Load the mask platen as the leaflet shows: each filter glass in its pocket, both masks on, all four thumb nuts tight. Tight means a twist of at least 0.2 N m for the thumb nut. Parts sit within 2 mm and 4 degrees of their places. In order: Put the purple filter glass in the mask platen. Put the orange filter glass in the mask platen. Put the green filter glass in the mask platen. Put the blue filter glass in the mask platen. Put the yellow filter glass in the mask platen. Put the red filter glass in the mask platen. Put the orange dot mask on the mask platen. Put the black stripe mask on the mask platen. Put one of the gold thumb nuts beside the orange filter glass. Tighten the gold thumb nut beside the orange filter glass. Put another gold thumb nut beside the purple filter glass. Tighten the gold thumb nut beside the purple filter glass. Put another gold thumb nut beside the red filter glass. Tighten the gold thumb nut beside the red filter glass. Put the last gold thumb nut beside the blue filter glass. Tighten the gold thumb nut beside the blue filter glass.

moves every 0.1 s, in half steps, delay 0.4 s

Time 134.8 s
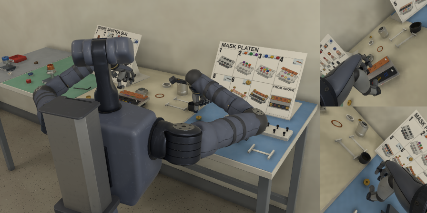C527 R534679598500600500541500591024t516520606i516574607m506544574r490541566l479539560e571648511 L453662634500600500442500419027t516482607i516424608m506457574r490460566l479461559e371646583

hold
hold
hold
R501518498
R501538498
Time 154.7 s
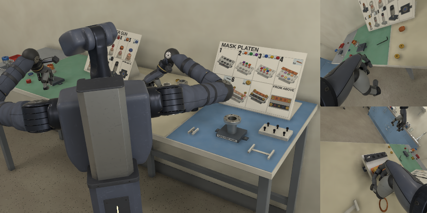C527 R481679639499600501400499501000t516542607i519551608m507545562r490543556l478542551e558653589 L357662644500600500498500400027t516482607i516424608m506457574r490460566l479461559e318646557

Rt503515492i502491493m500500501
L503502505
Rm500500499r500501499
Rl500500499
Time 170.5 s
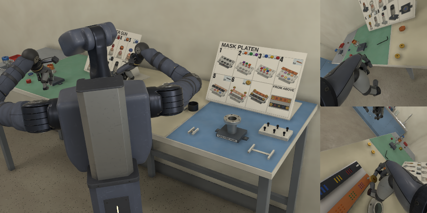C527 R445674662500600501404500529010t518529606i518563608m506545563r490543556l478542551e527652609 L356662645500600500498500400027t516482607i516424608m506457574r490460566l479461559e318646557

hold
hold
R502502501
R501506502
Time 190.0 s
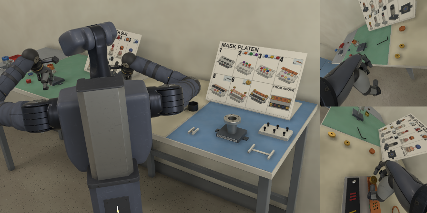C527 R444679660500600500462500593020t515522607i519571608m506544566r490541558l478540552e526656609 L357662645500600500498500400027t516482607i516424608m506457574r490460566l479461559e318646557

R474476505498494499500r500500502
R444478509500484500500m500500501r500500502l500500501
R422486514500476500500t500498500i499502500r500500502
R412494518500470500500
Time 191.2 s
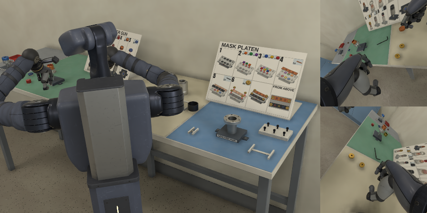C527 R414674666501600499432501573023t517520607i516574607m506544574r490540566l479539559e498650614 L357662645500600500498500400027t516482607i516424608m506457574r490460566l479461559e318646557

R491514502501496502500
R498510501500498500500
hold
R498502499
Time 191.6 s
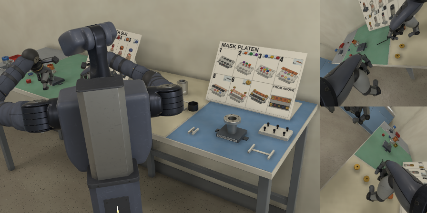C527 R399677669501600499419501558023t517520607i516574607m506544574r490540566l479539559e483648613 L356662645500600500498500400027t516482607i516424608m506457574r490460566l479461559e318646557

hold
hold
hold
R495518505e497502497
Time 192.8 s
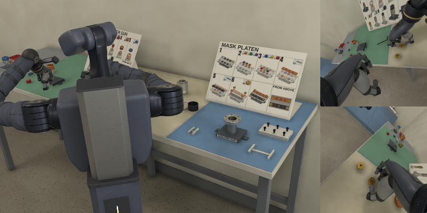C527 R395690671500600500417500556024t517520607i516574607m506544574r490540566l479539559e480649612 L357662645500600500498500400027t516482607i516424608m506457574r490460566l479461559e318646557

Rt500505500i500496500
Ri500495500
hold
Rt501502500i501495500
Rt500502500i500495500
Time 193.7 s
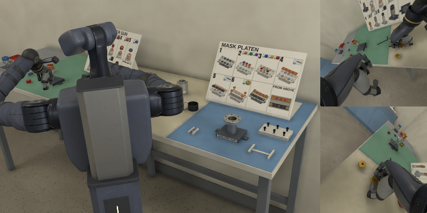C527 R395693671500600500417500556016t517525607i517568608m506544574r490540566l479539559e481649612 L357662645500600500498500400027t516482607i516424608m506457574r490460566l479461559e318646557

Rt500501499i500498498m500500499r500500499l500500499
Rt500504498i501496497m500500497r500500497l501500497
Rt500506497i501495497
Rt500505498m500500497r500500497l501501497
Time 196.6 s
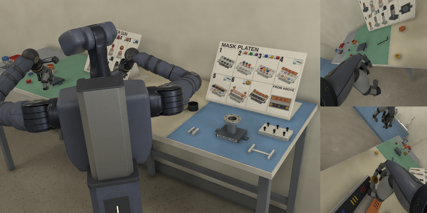C527 R435676648500600500404500528010t517529606i518563608m506546563r490543556l478542551e527651610 L357662645500600500498500400027t516482607i516424608m506457574r490460566l479461559e318646557

R500502500
R501502498500504500500
R501504498500512500500
R501504498500520500500
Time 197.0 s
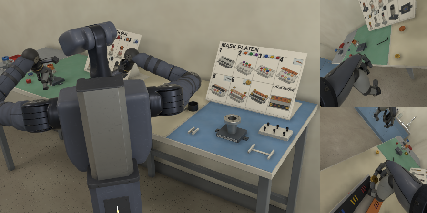C527 R435677648501600500404501528010t517529606i518563608m506546563r490543556l478542551e526651610 L357662645500600500498500400027t516482607i516424608m506457574r490460566l479461559e318646557

R498502499500526500500
R499502502500532500500
R501502502500534500500
R504502501500536500500
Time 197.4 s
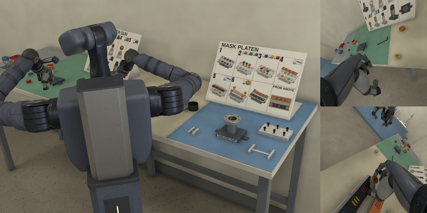C527 R435677648500600500406500534010t517529606i518563608m506546563r490543556l478542551e527651609 L357662645500600500498500400027t516482607i516424608m506457574r490460566l479461559e318646557

R502502499500536500500
R501502498500536500500
R499502498500536500500
R499502498500532500500
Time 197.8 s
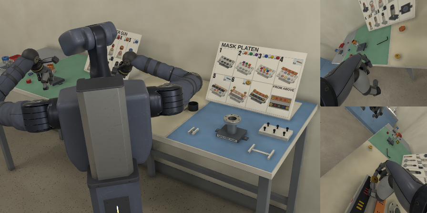C527 R435678648500600499417500556010t517529606i518563608m506546563r490543556l478542551e528651609 L357662645500600500498500400027t516482607i516424608m506457574r490460566l479461559e318646557

R500502500501528498500
R500502500501518498500
R498500499500508500500t500503499i501492496
hold
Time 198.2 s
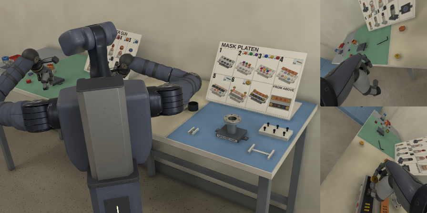C527 R435678648500600499435500576010t517529606i518564608m506546563r490543556l478542551e527651609 L357662645500600500498500400027t516482607i516424608m506457574r490460566l479461559e318646557

hold
Ri501494497
Rt500501499i500498499
Rt500499499i500501500
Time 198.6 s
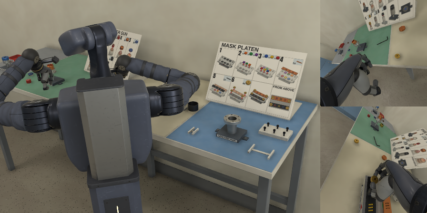C527 R435679648500600500445500583010t517529607i518563608m506546563r490543556l478542551e525652610 L357662645500600500498500400027t516482607i516424608m506457574r490460566l479461559e318646557

Rt500498500i500502500
Rt500497500i500503500
Rt499496500i499504500
Rt499493500i499506500m500499505r500498504l500498504
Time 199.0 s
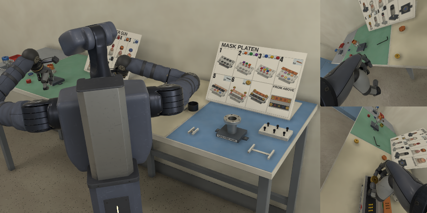C527 R435679648500600499444500583011t517529607i518564608m506546563r490543556l478542551e525652610 L357662645500600500498500400027t516482607i516424608m506457574r490460566l479461559e318646557

Rt500496500m500498507r500499504l500499503
Rm500498507r500498507l501498505
Rm500500506l501499502
Rm500500504r500500503l500500502
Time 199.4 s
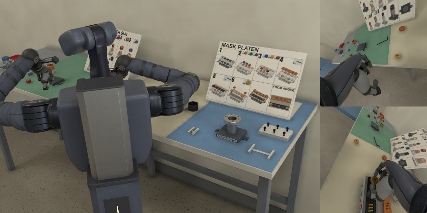C527 R435679648500600499444500583017t516525607i517568608m506545563r490543556l478542551e525652610 L357662645500600500498500400027t516482607i516424608m506457574r490460566l479461559e318646557

Rt500501500m500500503r500500502l500500502
Rr500500502
Rl500500502
Rr500500502l500500502
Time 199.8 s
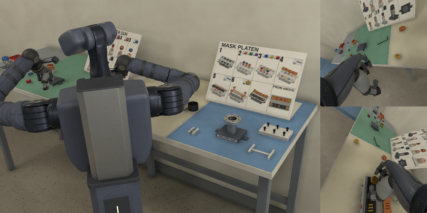C527 R435679648500600499444501583021t517521607i517572608m506544572r490540563l479540556e525651610 L357662645500600500498500400027t516482607i516424608m506457574r490460566l479461559e318646557

R499500498i500499499l501499502
R487502488i500499500l501500501
R476502483t501504500i501496500l501500501
R475502510t501505499i501495500
R479500540i501495500
R482500549500498500500i500495500
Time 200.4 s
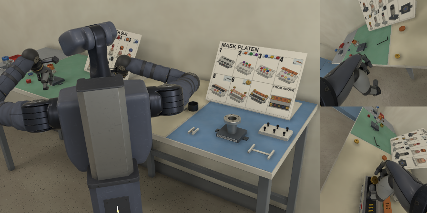C527 R435679648500600500445500583020t517522607i517571607m506543574r490541566l479539559e525652610 L357662645500600500498500400027t516482607i516424608m506457574r490460566l479461559e318646557

R487498546502496501500t499503500i500495500
R506500539502494501500t497504500i500495500
R527500530502494501500t495501499i501495500
R543504510500494500500i501495500
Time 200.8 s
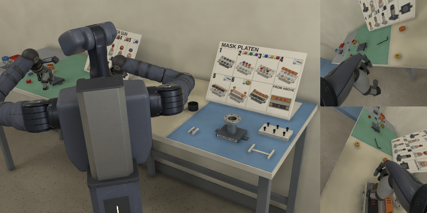C527 R429679651500600499444501583014t520525607i518566608m506543574r490541566l479539560e520652612 L357662644500600500498500400027t516482607i516424608m506457574r490460566l479461559e318646557

R551508489500492500500i501495500
R541514470500490500500i500495500
R533514463500492500500i500495500
R529514460498494499500i500495500
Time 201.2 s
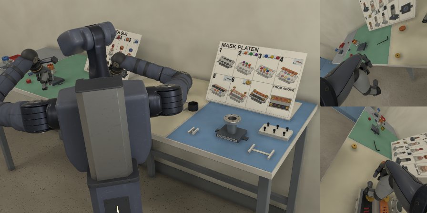C527 R429677657500600500441500581009t525528605i518560608m506543574r490541566l479539560e517651612 L356662644500600500498500400027t516482607i516424608m506457574r490460566l479461559e318646557

R533512461498494499500t500498503i501498498r500500499l500500499e540502484
R531512456498492499500t500505500i502490493m500500497r500500497l500500497e542500482
R521504452500490500500t501511497i503485490
R499500456500492500500t501510496i503487493m500500497r500500497l501500497
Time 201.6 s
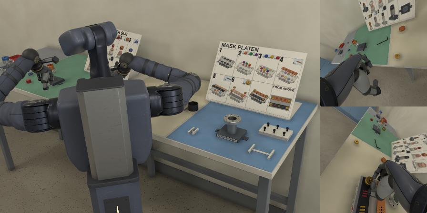C527 R437678651500600501437499578005t518529603i518556609m506543574r490541566l479539560e526652610 L357662644500600500498500400027t516482607i516424608m506457574r490460566l479461559e318646557

R477500471500492500500t501508497i501492497m500500497r500500497l501500498 L495500496
R469502498498492499500t501509498i501494499m500500497r500500497l501500498
R468504520498494499500t501510497m500500497r500500497l500500498 L501502502
R468504533501496498500t501511496i501495496m500500497r500500497l500500498
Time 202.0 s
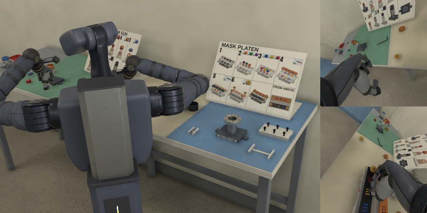C527 R443679643500600500433500575000t518534604i521547603m506543571r490540564l479539557e535652606 L357662645500600500498500400027t516482607i516424608m506457574r490460566l479461559e318646557

R469506544501496498500m500500497l500500498
R471506544498496499500t501511495m500500497r500501497l500501498
R470502535500494500500i502490493m500501498
R473498538502494501500t500510495i502494495m500501498l500501499
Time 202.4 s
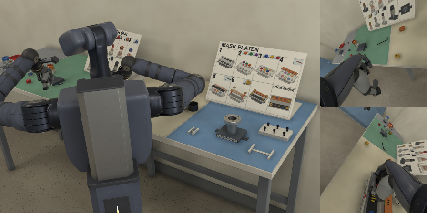C527 R436679642499600500429500571000t518535605i520545606m507543567r490540560l479539554e530652608 L357662644500600500498500400027t516482607i516424608m506457574r490460566l479461559e318646557

R478500542500494500500i501494495r499501499l500501499
R497504541500494500500m500501499
R518508532500494500500r499501499l500501499
R535508509499494502500r500501499
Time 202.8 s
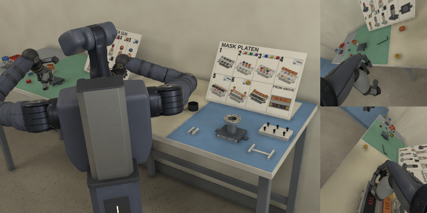C527 R428679649500600500426500567000t520537605i520547606m507544564r491541557l479540552e522652611 L357662644500600500498500400027t516482607i516424608m506457574r490460566l479461559e318646557

R542508489499494502500r500501499
R542508476500494500500
R539510469500494500500
R539512463500494500500
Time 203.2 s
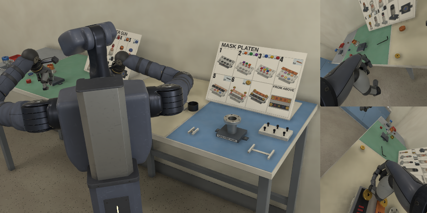C527 R428678656501600500423501564000t520538605i520548606m507545563r490542556l478542551e518651612 L356662644500600500498500400027t516482607i516424608m506457574r490460566l479461559e318646557

R536512458498492499500
R533510455498492499500
R524510457499492498500
R507512460499492498500e519500491
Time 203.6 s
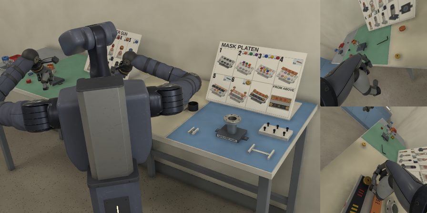C527 R437678653500600501421499561000t517540604i520550606m507545563r490543556l478542551e527652609 L356662645500600500498500400027t516482607i516424608m506457574r490460566l479461559e318646557

R489514470499492498500e504496499
R474510489499494498500e481500509
R462506508499494498500
R459506522499494498500i501493495
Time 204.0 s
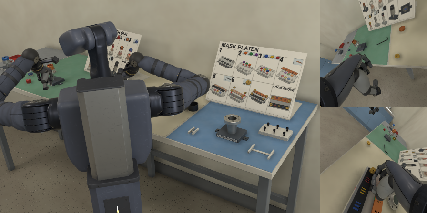C527 R443678645499600501418499557000t518539605i520549606m507545563r490543556l478542551e535653606 L357662644500600500498500400027t516482607i516424608m506457574r490460566l479461559e318646557

R460508533499494498500t501510495
R461508531500494500500
R464504527500496500500
R466502532500496500500
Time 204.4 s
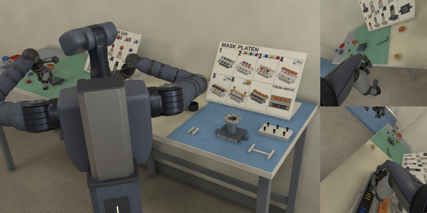C527 R437678643500600500415500553000t518537605i520547606m507545563r490543556l478542551e533652607 L357662644500600500498500400027t516482607i516424608m506457574r490460566l479461559e318646557

R471506538500494500500
R488508536500494500500
R509506529500494500500
R529506514500494500500
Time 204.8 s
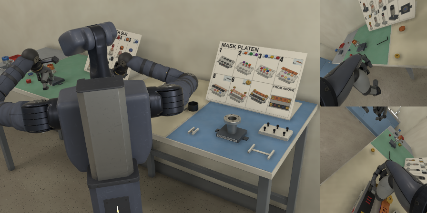C527 R428679648500600500413500549000t519537605i520547606m507545563r490543556l478542551e523652611 L357662644500600500498500400027t516482607i516424608m506457574r490460566l479461559e318646557

R544508499501494502500
R547506486501494502500
R548508478498494499500
R544510475498494499500
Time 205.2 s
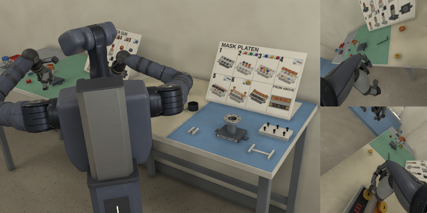C527 R427679654501600500411501545000t518538605i520548606m507545563r490543556l478542551e518651612 L356662644500600500498500400027t516482607i516424608m506457574r490460566l479461559e318646557

R543510470498492499500
R541510464498492499500t502507496
R535510462500492500500
R516512463501492498500
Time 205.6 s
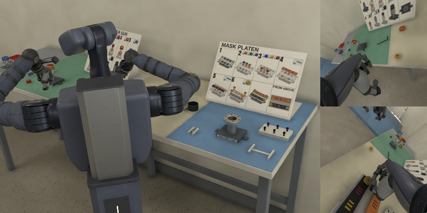C527 R436678653500600500409500542000t517540605i520550606m507545563r490543556l478542551e526652610 L356662645500600500498500400027t516482607i516424608m506457574r490460566l479461559e318646557

R496512468499492498500e509498496
R473508484499492498500
R458504501499494498500t502509495
R451504512501494498500
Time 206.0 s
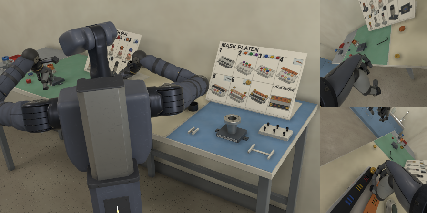C527 R444678647499600501407499537000t517539605i520549606m507545563r490543556l478542551e535653606 L357662644500600500498500400027t516482607i516424608m506457574r490460566l479461559e318646557

R453504520500494500500 L495504503
R472506517
R494504509i502490493
L504498501
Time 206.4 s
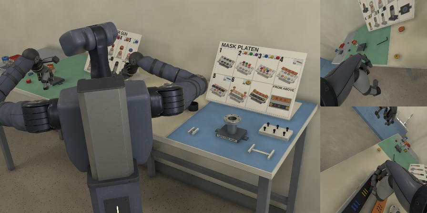C527 R439679643500600500405500532000t517537605i520546606m507545563r490543556l478542551e533653607 L357662644500600500498500400027t516482607i516424608m506457574r490460566l479461559e318646557

R500502506
R496502507
R482502512500498500500
R464502517500496500500
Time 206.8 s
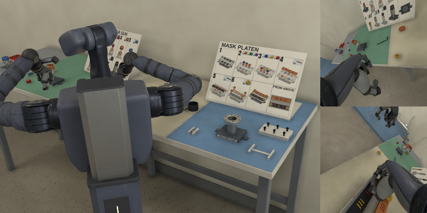C527 R434679645500600500405500530000t518537605i520547606m507545563r490543556l478542551e527653609 L357662644500600500498500400027t516482607i516424608m506457574r490460566l479461559e318646557

R456502525i501494495
R461506531
R483508533
R506504531i501493494
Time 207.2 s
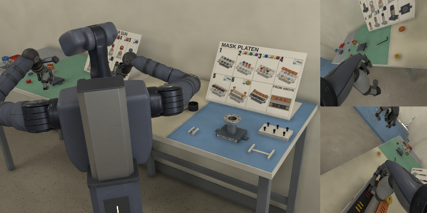C527 R431679645499600500404499529000t519536605i520546606m507545563r490543556l478542551e525653610 L357662644500600500498500400027t516482607i516424608m506457574r490460566l479461559e318646557

R530506521
R544506508
R549506495
R551508487
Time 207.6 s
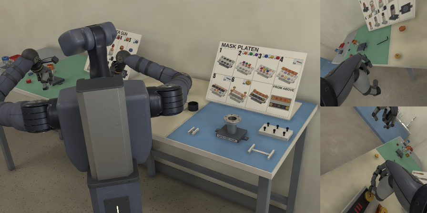C527 R424679651500600500404500528000t519537606i520547607m507545563r490543556l478542551e517652612 L356662644500600500498500400027t516482607i516424608m506457574r490460566l479461559e318646557

R552510485
R559510481
R566510472 L509494496
R559510464i502484491e552504477
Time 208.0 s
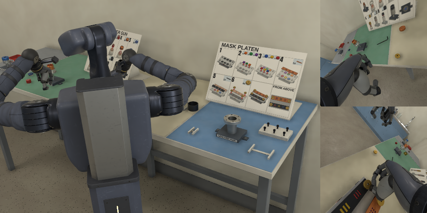C527 R432678653499600501404499528000t517541605i520550606m507545563r490543556l478542551e522652611 L356662644500600500498500400027t516482607i516424608m506457574r490460566l479461559e318646557

R526510459i502489494e536502483
R493508465 L494502500
R471502484
R455502496i502492494 L496500499
